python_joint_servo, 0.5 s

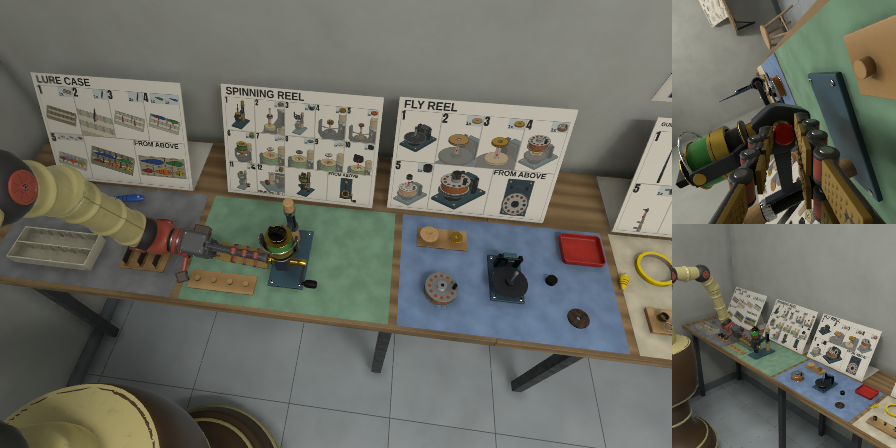R joints 11 25 61 76 -80 81 93, 431 -348 82, -29 -94 -20, 39 8 -92, 22. Torso joints 155. Base. Camera -58 -470 932, 54 -7 -84, -17 -99 -2
arm.servo_j([0.184, 0.431, 1.069, 1.334, -1.402, 1.409, 1.627])
arm.gripper.move(0.022)
torso.move(0.155)
base.move(0.000, 0.000, 0.000)

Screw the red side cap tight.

arm.servo_j([0.185, 0.454, 1.033, 1.359, -1.404, 1.406, 1.374])
arm.gripper.move(0.031)
